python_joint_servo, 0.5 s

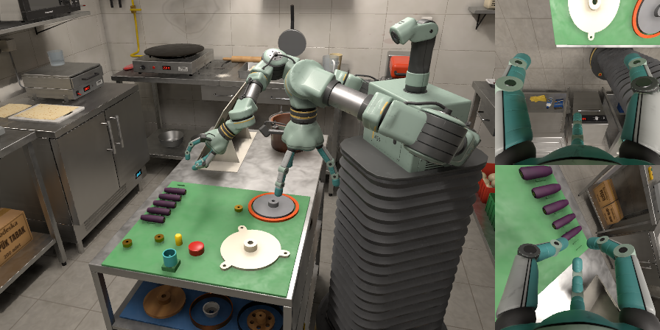R joints 112 32 -129 96 -145 66 -30, 693 -245 143, 71 -18 -68, -1 -97 25, 34, tips 0 -25 147, 22 13 147, -22 12 147. L joints 120 41 -96 91 -113 129 -84, 491 237 302, 0 0 -100, 0 -100 0, 142, tips 0 82 147, 71 -41 147, -71 -41 147. Torso joints 375. Base. Camera 823 1020 779, -22 -86 -46, -96 26 -3
right.servo_j([1.958, 0.554, -2.245, 1.678, -2.538, 1.148, -0.527])
right.gripper.move(0.034)
right.move_thumb(0.000, -0.025, 0.147)
right.move_index(0.022, 0.013, 0.147)
right.move_middle(-0.022, 0.012, 0.147)
left.servo_j([2.097, 0.708, -1.673, 1.592, -1.979, 2.257, -1.474])
left.gripper.move(0.142)
left.move_thumb(0.000, 0.082, 0.147)
left.move_index(0.071, -0.041, 0.147)
left.move_middle(-0.071, -0.041, 0.147)
torso.move(0.375)
base.move(0.000, 0.000, 0.000)

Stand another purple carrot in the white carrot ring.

right.servo_j([1.784, 0.445, -2.313, 1.550, -2.755, 1.152, -0.453])
right.move_index(0.021, 0.013, 0.147)
left.servo_j([2.099, 0.710, -1.672, 1.594, -1.979, 2.258, -1.474])
